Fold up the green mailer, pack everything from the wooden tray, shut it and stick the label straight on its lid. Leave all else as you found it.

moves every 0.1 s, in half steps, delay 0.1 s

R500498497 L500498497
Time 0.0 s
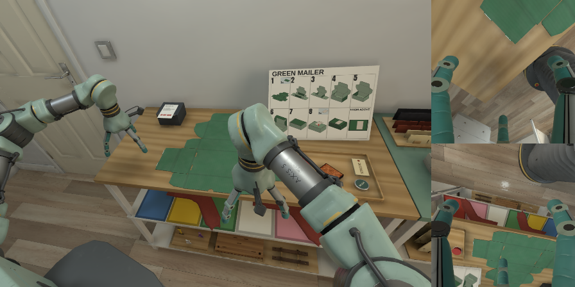C543 R509624325500600500412500548142t500418647i571541647m429541647e537580262 L399638404500600500588500453142t500582647i571459647m429459647e337588370

R500492497 L500492497
R500478497e498482504 L500478497e507482502
R499460499e498464504 L499460499e506464500
R499444499e497450506 L499444499e506450500
R497446497e497452506 L497444497e507452502
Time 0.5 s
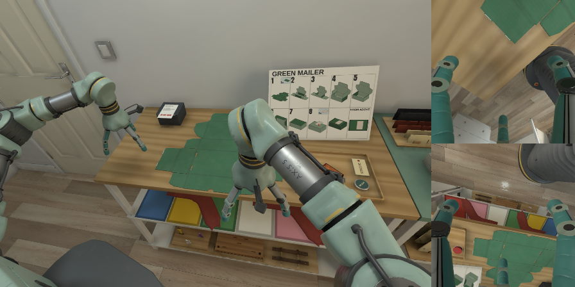C543 R509621325500600500412500548142t500418647i571541647m429541647e537577262 L399635404500600500588500453142t500582647i571459647m429459647e337584370

R497448497e498454504 L499448496e507456502
R499454499e498456504 L500452497e507458502
R500460497e500462506 L500460497e506460503
R500474497e503472506 L499474499e504470504
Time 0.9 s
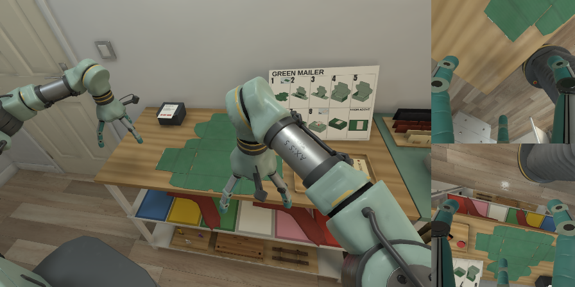C543 R508611325500600500412500548142t500418647i571541647m429541647e537568262 L399625404500600500588500453142t500582647i571459647m429459647e337575370

L499488499
hold
hold
hold
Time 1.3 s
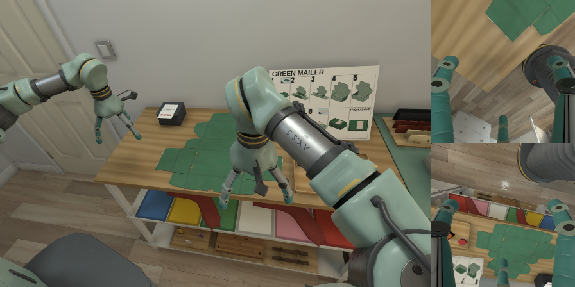C543 R508608325500600500412500548142t500418647i571541647m429541647e537564262 L399622404500600500588500453142t500582647i571459647m429459647e337571370

hold
B501499501
B504492507
B510480518
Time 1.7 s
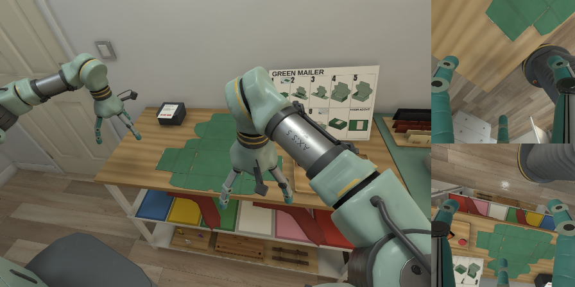C543 R508608325500600500412500547142t500418647i571541647m429541647e538564263 L398622404500600500588500453142t500582647i571459647m429459647e337571370

B517468531
B523458540
B527451546
B529447550
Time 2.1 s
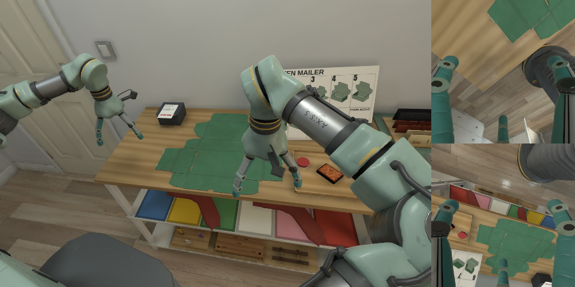C543 R518608335500600500408500539142t500418647i571541647m429541647e550564273 L400622403500600500592500462142t500582647i571459647m429459647e342571365

B529447550
B527451547
B523459540
B517469530
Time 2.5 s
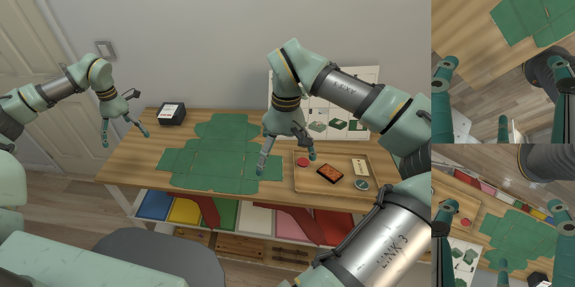C543 R530608352500600500403500525142t500418647i571541647m429541647e570564296 L404622402500600500597500476142t500582647i571459647m429459647e350571355

B511481519
hold
hold
hold
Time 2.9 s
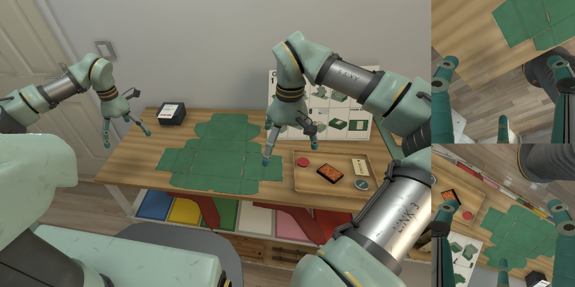C543 R532608358500600500402500520142t500418647i571541647m429541647e577564307 L404622402500600500598500480142t500582647i571459647m429459647e354571352

hold
hold
hold
hold
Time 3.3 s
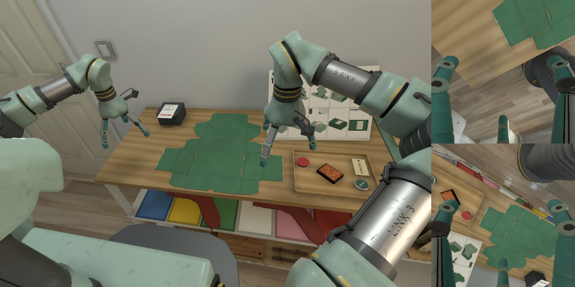C543 R531608358500600500402500520142t500418647i571541647m429541647e577564306 L403622402500600500598500480142t500582647i571459647m429459647e354571352

hold
hold
Lt500501500
Lt500506497i505497497m495497497
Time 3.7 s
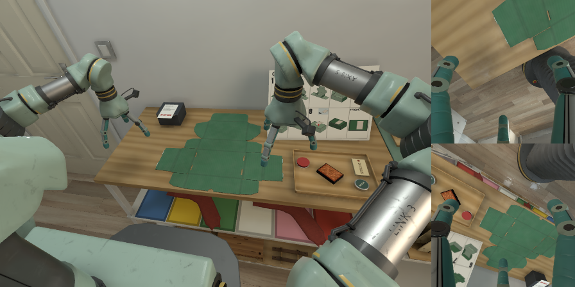C543 R531608358500600500402500520142t500418647i571541647m429541647e577564306 L403622402500600500598500480142t500582647i571459647m429459647e354571352

L501498499t500516490i514492491m486492491
Lt500522484i521488485m479488485
Lt500522484i520489485m480489485
Lt500513489
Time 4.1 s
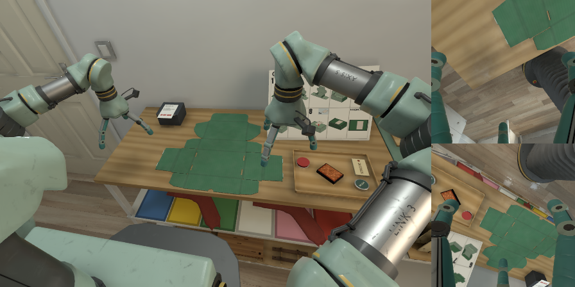C543 R532608358500600500402500520142t500418647i571541647m429541647e577564306 L404622402500600500598500480142t500600635i586450637m414450637e354571352

Lt500505495i506496494m494496494
R500498497
hold
Rt500499500
Rt500494497i506503497m494503497
Rt500484490i514508491m486508491
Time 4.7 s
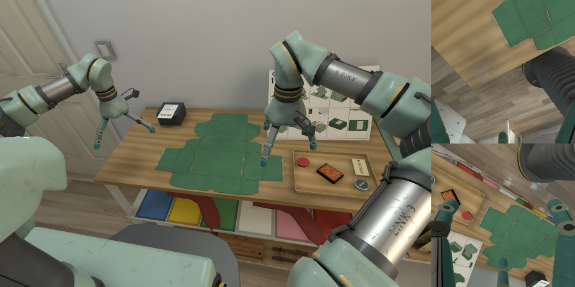C543 R532608358500600500402500520142t500418647i571541647m429541647e577564306 L404622402500600500598500480142t500609627i595445629m405445629e354571352

Rt500477484i521512485m479512485
Rt500479484i520512485m480512485
Ri513508489m487508489
Rt500495495
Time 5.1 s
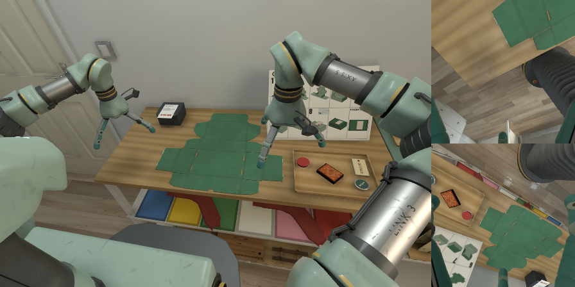C543 R532608358500600500402500520142t500396632i590552634m410552634e577564306 L404622402500600500598500480142t500609627i595445629m405445629e354571352

hold
hold
R505530538506480495500t500506505i495497504m505497504 L514504503502478496500t500494504i494504504m506504504
R509562578512460489500t500512510i489493508m511493508 L528512510505454490500t500488510i489507509m511507509
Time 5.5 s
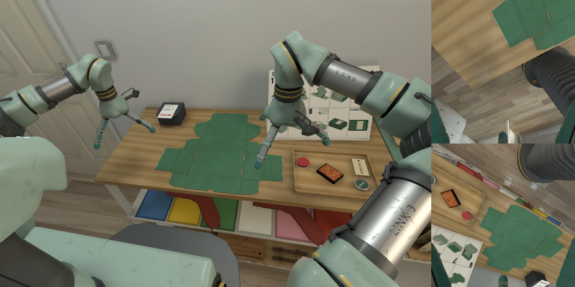C543 R532608358500600500402500520142t500391627i595555629m405555629e577564306 L404622402500600500598500480142t500609627i595445629m405445629e354571352

R514588601515446486500t500511509 L538520514505440487500t500488510i489507509m511507509
R513590600518444487500t500513510i491495507m509495507 L537522517505438487500t500489509i490506508m510506508
R514586593519444485500t500513509i492495506m508495506 L536522516505438487500t500488508i492504506m508504506
R515580587519444485500t500513508i488493509m512493509 L536522516506438486500t500488507i487507508m513507508
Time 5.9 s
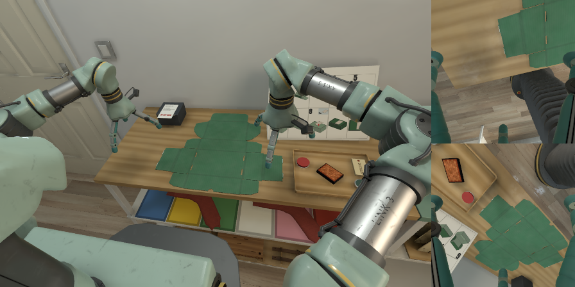C543 R534622375506599509401507491142t500403638i585549637m415549637e573570314 L410626405506600503599494514142t500596638i584452638m416452638e356576354

R513574583519444485500t500511506i488493508m512493508 L535524517506438486500t500489507i488507507m512507507
R512572581518444487500t500509503i489494506m511494506 L532526517506438486500t500492504i489507505m511507505
R511566577518444487500t500507501i489494502m511494502 L529526520503436486500t500494502i491505502m509505502
R511560571519446488500t500505500i490495501m510495501 L526526520503436486500t500493501i489506501m511507501
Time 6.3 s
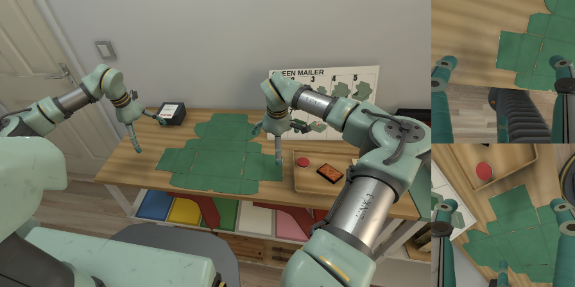C543 R537637392509597522411518457142t500418647i572541646m428541646e570579319 L416631409512599511584484551142t500583646i571459646m429459646e357583356

R512554560519450488500t500503500i490494500m510494500 L526526520506438486500t500495500i490506500m510506500
R512550551515458489500t500504500i490494500m510494500 L528526518506438486500t500494500i490506500m510506500
R511548544510474493500t500509500i490494500m510494500 L526528520506438486500t500491500i491506500m510505500
R508548539506488497500t500510500i490494500m510494500 L523530522505438487500t500491500i490506500m510505500
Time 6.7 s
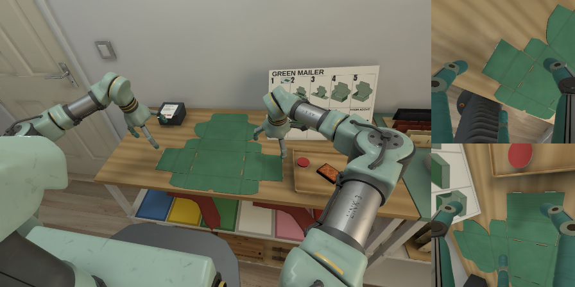C543 R539649404508594534431530434125t500425647i559534647m441534647e568587322 L422636413515597519555476580123t500575647i558467647m442467647e359590357

R506546536t500509500i490494500m510494500 L519532523505438487500t500491500i490506500m510505500
R506542536t500508500i490494500m510494500 L519532523505436487500t500492500i490505500m510506500
R508540533t500508500i490494500m510494500 L519532523506436486500t500491500i490505500m510506500
R509540527t500509500i490494500m510494500 L517532522506438486500t500491500i490506500m510506500e534546510
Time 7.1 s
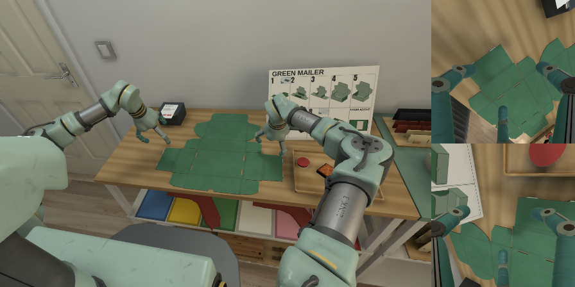C543 R541658412507593537435532431099t500436647i547527647m453527647e564594325 L426642418513595528516470594098t500563647i546473647m454473647e363597359

R506534524t500509500i490494500m510494500 L515530525506438486500t500491500i490506500m510506500
R503526519t500510500i489494500m511494500 L512530527505442487500t500491500i490506500m510506500
R500512511t500509500i489494500m511494500 L507532531503460492500t500491500i489506500m511506500e535516511
Rt500510500i489494500m511494500 L506534533502480496500t500490500i489506500m511506500e531508510
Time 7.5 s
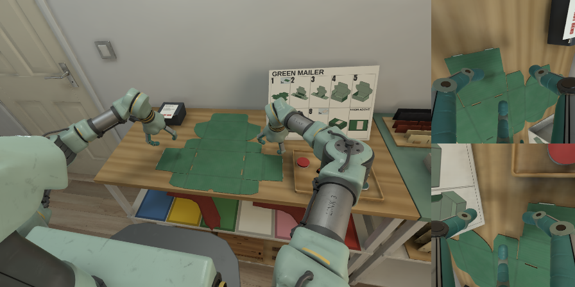C543 R542665418507593537435532431073t500448647i535520647m465520647e559599329 L429649424509593535475468591072t500552647i535480647m465480647e368604360

Rt500512500i489494500m511494500 L506534536t500488500i489506500m511506500
R499496496t500512500i489494500m511494500 L506536536t500487500i489506500m511507500
Rt500513500i489494500m511494500 L507540534t500487500i489507500m511507500
R500498497t500513500i489493500m511493500 L507542534t500486499i489507499m511507499
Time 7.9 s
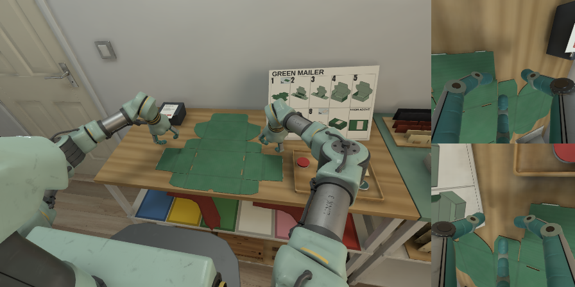C543 R542666418507593537435532431045t500461647i523513647m477513647e558600329 L430656431507593536466468589044t500538647i522487647m478487647e374606362

Rt500513500i489494500m511494500 L508544536t500486499i489506499m510506499
Rt500513499i494497499m506497499 L507542534t500487499i495503499m505503499
Rt500513499i495497499m505497499 L506526521t500488500i496502500m504502500
Rt500513499 Lt500489500
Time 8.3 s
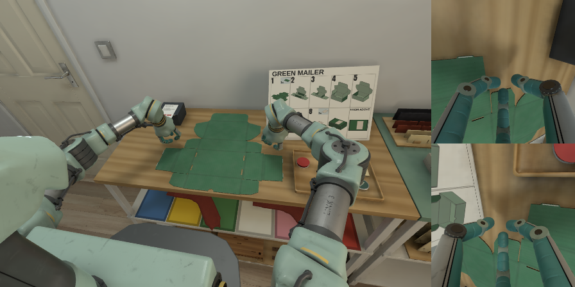C543 R542666418507593537435532431016t500477647i511507647m489507647e558600329 L431665438507593536466468589015t500521646i511494646m489494646e381610363

Rt500504498i491495496m509495496 L499498499t500496498i492505496m508505496
Rt500501500i499500500m501499500 Lt500498500i499501500m501500500
Rt500502499i496498498m504498498 Lt500496498i495503497m505503497
Rt500510496i489494493m511494493 Lt500489496i488506493m512506493
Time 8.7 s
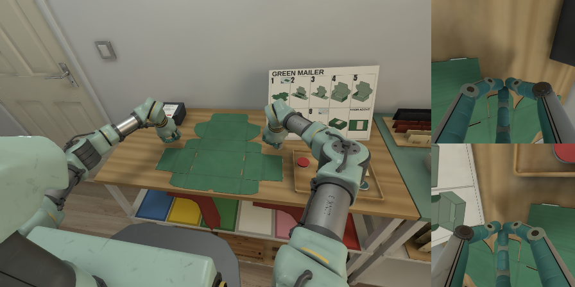C543 R542666418507593537435532431003t500487645i507503645m493503645e558600329 L432666440507593536466468589003t500513645i507497645m493497645e382611363

Rt500503501i501501501m499501501 L500496497t500501500i500499500m500499500
R500494494t500502499i495498497m505498497 L500494494t500497499i493503497m507503497
Rt500499502i502502502m498502502 Lt500501502i503498502m497498502
Rt500500501m498502501 Lt500498499i496501498m504501498
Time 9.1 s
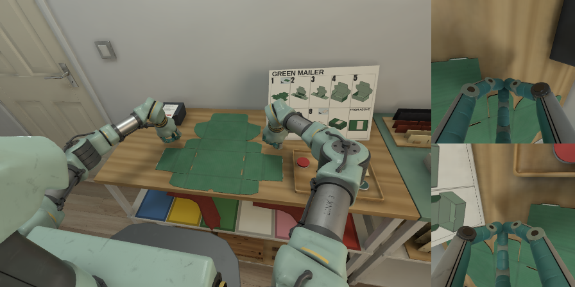C543 R542666418507593537435532431001t500490646i507503646m493503646e558600329 L432666440507593536466468589001t500510645i507497645m493497645e382611363

Ri502502501 Lt500493496i491505494m509505494
Lt500500501i501499501m498499501
hold
R497510497 L500508497
R496530496 L499528499
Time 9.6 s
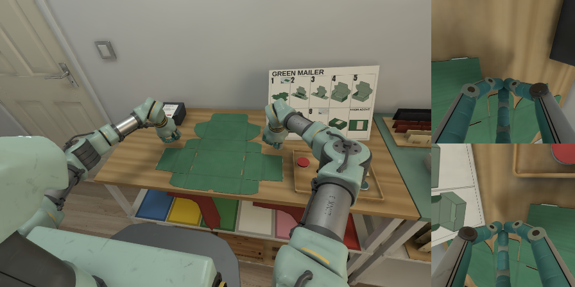C543 R542666418507593537435532431004t500490647i508505646m491505647e558599329 L432666439507593536466468589002t500510646i507496646m492496646e382611363

R496542496 L499542499i501499500m500499500
R497534494 L500536497
R496518484 L501520486
R494504464 L497506467
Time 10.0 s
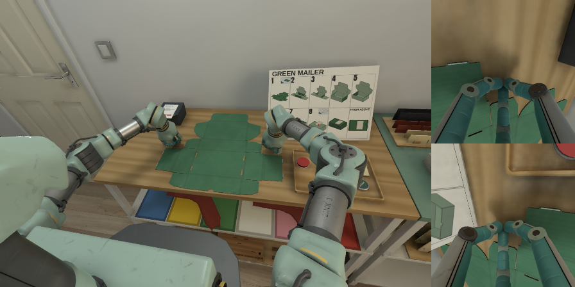C543 R542672418507593537435532431004t500490647i509505646m491505647e557603329 L432673439507593536466468589004t500510647i508495646m491495647e383615362

R491500446 L492500447
R490500433 L489500434
R488500427 L485500427i502497502
R486498423i502502502 L482500421
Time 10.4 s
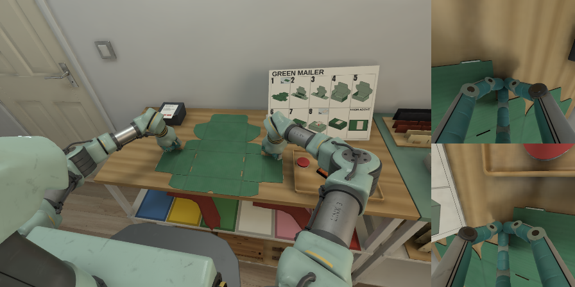C543 R540673410507593537435533431003t500490647i507504645m491505647e564603324 L431673432507593537466467588002t500510647i507497645m492495646e376616360

R486498423i503502502 L482500419i503497502
R488498427i503503502 L485500422i503497502
R490500436i503503502 L487502430i504496502
R490500447i503503502 L490500442
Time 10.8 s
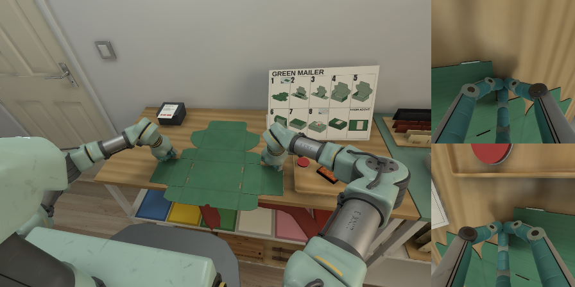C543 R538673396507592537435533431003t500490647i507504646m491505647e572602317 L428673417507593537466467588002t500510647i507496646m491495646e365617356

R491500457 L489500453
R492500467i504503502 L490502460i504496503
R494500476 L493502471i504496503
Li505496503
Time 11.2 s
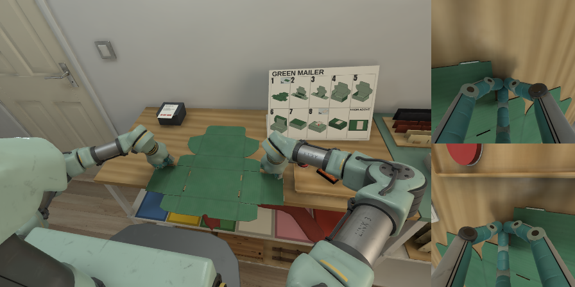C543 R536673387507593537435533431003t500490647i508504646m491505647e576602313 L426673408507593537466467588003t500510647i507496646m492495646e359618353

hold
Ri504504502 Li506495503
hold
R499494499t500496500i508506502m497502500 L499498499t500504499i510492503m497498500
R496464498494492500500t500489500i516511502m491505500e497470508 L498476504499500501500t500506500i514490503m494497500
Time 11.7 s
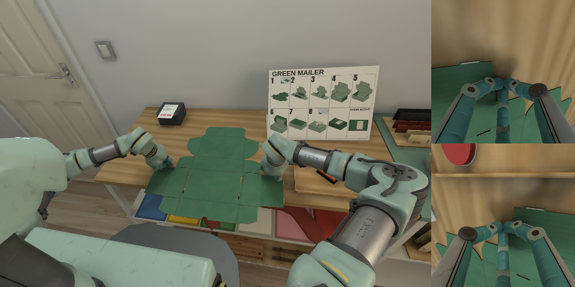C543 R536673386507593537435532431003t500490647i508504646m491505647e577602312 L425673407507593537466468588003t500510647i507496646m491495646e358618352

R487430495489484500500t500496500i511507502m497502500 L498452510496500501500t500503500i512491503m497498500
R464420481485476498500t500491500i511507500m492505500 L494444514491502502500t500509500i515491501m491495500
R438438459479472498500t500497500i501500499m496502500 L488450514489504502500t500504500i501500499m496498500
R415456443476468498500t500488500i505502499m489506500 L481460515487506504500t500511500i504499498m490494500
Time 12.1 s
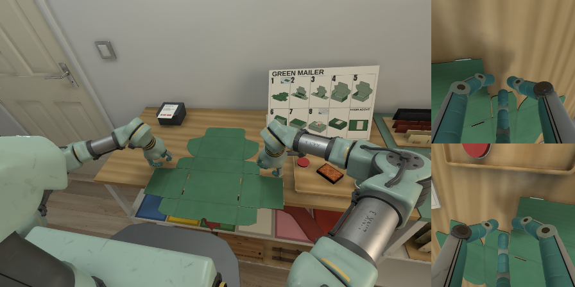C543 R531662383504595530443527422025t500481647i521513648m485509647e576594313 L425666409506594533467471590024t500518647i522486648m485491646e359613354

R401466439476468498500t500496500i499499499m496502500 L475464515487504504500t500504500i498503498m496498500
R396478440476468498500t500490500i507503500m491505500 L470468514487504504500t500511500i506497499m490494500
R396488446477472499500t500497500i502501500m497502500 L467470514489504502500t500503500i502499500m497498500
R397504453483478499500t500490500i509505500m490506500 L465474515489504502500t500511500i509495500m490494500
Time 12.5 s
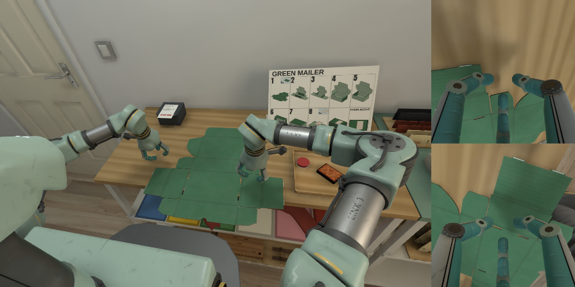C543 R513657372501599516461515409040t500472647i524514647m476514647e570588320 L420660411505597525471478593038t500527647i523486647m477487646e360607356

R394516461487484501500t500497500i503501500m497502500 L467478517487504504500t500503500i503498500m497498500
R388526461490486501500t500490500i509505500m491505500 L468484516487506504500t500511500i509495500m490495500
R385530464492488500500t500497500i503502500m497501500 L472488514487506504500t500503500i503498500m497498500
R391536467492488500500t500490500i509506500m491505500 L474492516487504504500t500510500i509495500m491495500
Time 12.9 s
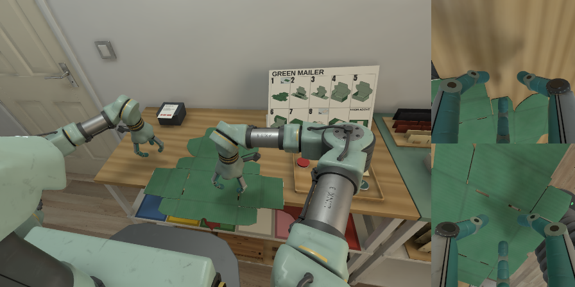C543 R492661365499600507472507404056t500463647i531518647m469518647e557589330 L414657415504599516474485596054t500536647i530482647m470483646e360602357

R405542476492488500500t500498500i503502500m497502500 L478492517490504504500t500503500i503498500m497498500
R428546484492490500500t500490500i509505500m491505500 L484494521490502504500t500510500i509495500m491495500
R452546489493490501500t500485500i514508500m486508500 L489496524493502504500t500503500i503498500m497498500
R478550493t500477500i520511500m480512500 L492498527493502504500t500510500i509495500m491495500
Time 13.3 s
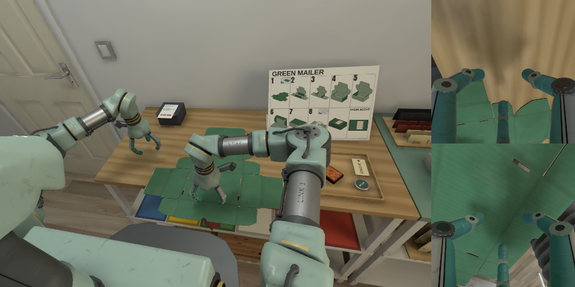C543 R475669361500600501479501402072t500456647i538522647m462522647e542595338 L409656419502600509477492597070t500544647i537479647m463479647e362600358

R494552497500496500500t500473499i523513499m477514499 L493498531494504503500t500503500i503498500m497498500
R503540497513500496500t500473499i525514499m476514499 L493500534493504501500t500510500i510495500m491495500
R507540496523500495500t500469495i533519492m476514495 L494506538493502501500t500503500i503498500m497498500
R507538499529500496500t500464484i537521481m476513489 L497512544491502502500t500510500i510495500m490494500
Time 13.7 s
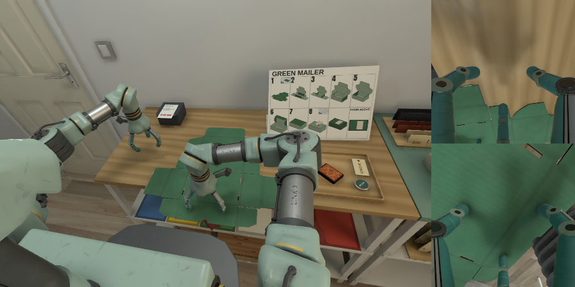C543 R473675360502600507481507402134t500426647i564538647m434539647e538599340 L407656424501600504479496598086t500552647i544474647m456475647e369598361

R507530502531500496500t500464473i536520470m473515481 L505516544493502504500t500516500i514492500m486492500
R503522500533500494500t500470473i528516471m474514478 L524532524t500523500i520488500m480488500
R500512497533500494500t500482480i507504492m479511480 L545550499t500526498i523487498m477487498
R497502494524500497500t500490489i494497506m488506486 L559560478t500525493i523486492m476486492
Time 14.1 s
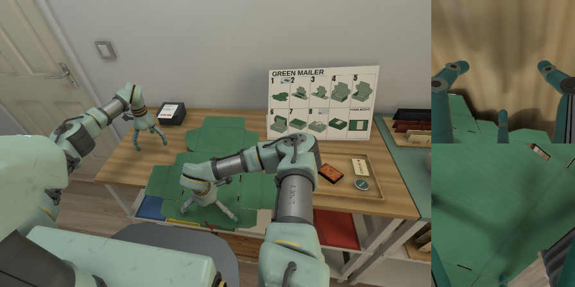C543 R474680361505596528482528406142t500392628i604560619m404556628e537601339 L410662431500600499480501598126t500572647i561465648m439465647e383598365

Rt500497498i492496509 L565558473t500524487i523486486m476486486
Rt500497499i497498503m504498504 L566550472t500523483i523486483m477486483
Rt500498499i500500499m506497507 L569542472
Rt500499500i501501497m506497506 L565530476t500511491i510495492
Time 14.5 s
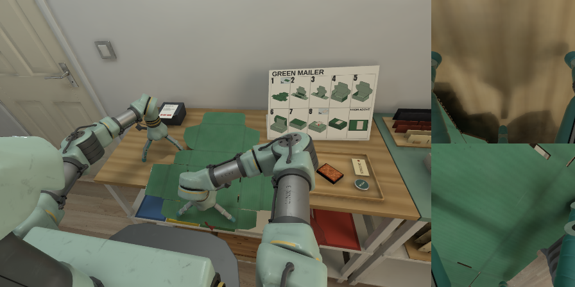C543 R473680361506593535483536408142t500391627i595555630m400558624e536602340 L422673427499600500480500598142t500603633i589448633m410448633e388605365

R501498499497500500500i501501496 L559518478t500504496
R501494499486500502500i501500495m500500499 L536508486
R501490499474500505500i503501493 L516500494
R500488497466500507500i505502491 L501498501
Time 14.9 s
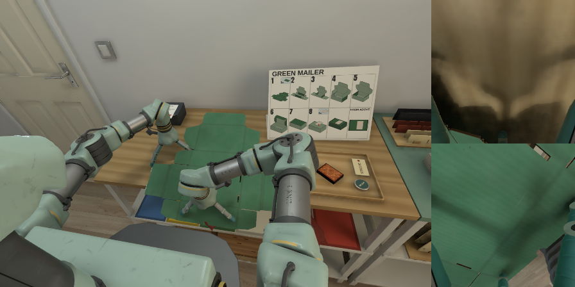C543 R473680361505595530482530406142t500391627i594555631m407554632e536601340 L431677424499600500480500598142t500608627i594446630m407445630e393608365

R500488497463500507500i502501496 L503496503m497499498
R500490497463500507500i501501498m497502496 L503496503
R503492497463500507500i500500499 L504496502m497499498
R502496496463500507500t500502501 L504494499
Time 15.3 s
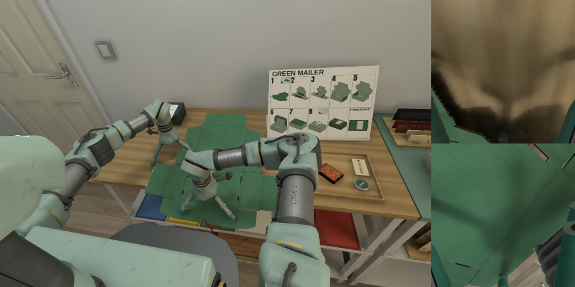C543 R473678361501600508481508402142t500390626i593554632m408553633e538601339 L431677425499600500480500598142t500608627i594446630m406445630e395608365

R502500496463500507500 L504492496499500496500m497499497
R500504494473498506500i503502496 L502484485498498486500m496498496
L500478473494496476500m495498495
R499508490490498501500t500502501 L496472457493492469500m494497493
